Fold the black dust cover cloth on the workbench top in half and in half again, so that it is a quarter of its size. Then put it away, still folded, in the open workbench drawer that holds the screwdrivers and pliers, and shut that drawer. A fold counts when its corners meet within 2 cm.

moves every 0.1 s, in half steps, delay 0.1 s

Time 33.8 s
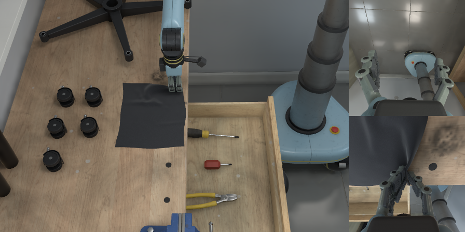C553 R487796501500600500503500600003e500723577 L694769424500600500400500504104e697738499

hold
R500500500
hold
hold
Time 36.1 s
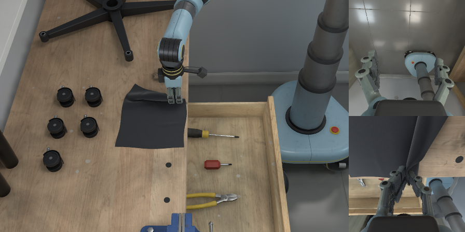C553 R487790479501600500502500600003e512740554 L694769424500600500400500504104e697738499

R501496423
R500498427
R500502431
R500508439
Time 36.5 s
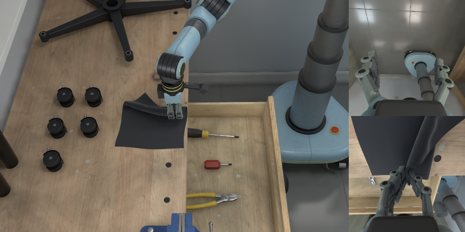C553 R487790462501600501502499600003e522738534 L694769424500600500400500504104e697738499

R500512449
R499510463
R499504475
R498500487
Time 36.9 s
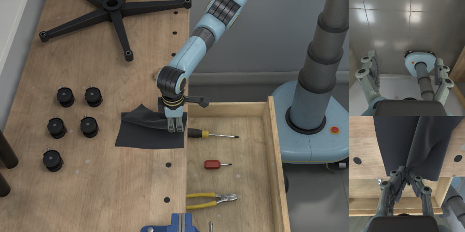C553 R487792455500600501502499600003e527733523 L694769424500600500400500504104e697738499

hold
hold
hold
hold
hold
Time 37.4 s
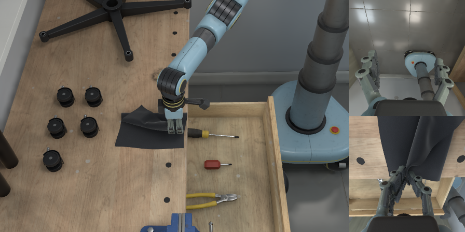C553 R487792454500600500502500600003e528733522 L694769424500600500400500504104e697738499

R500510488498502500500
R501518474498502500505
R502520468
R504516470498500502514
